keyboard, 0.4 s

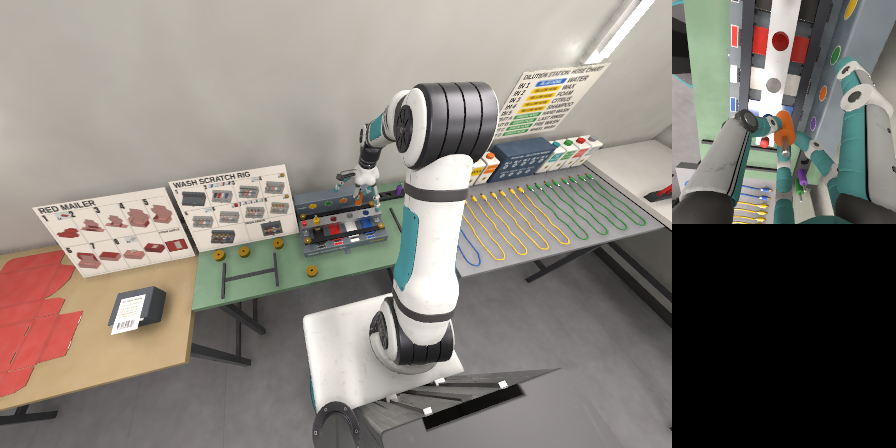R 93 647 604, -8 100 0, 49 4 87, 21, tips 0 -17 146, 89 -29 145, 11 15 146, -11 15 146, -89 -29 145. Base. Head -14 54. Camera 837, 0 81 58, 100 0 0

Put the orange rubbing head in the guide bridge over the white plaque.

> a29 f22 s30 x15 little 1 0 0
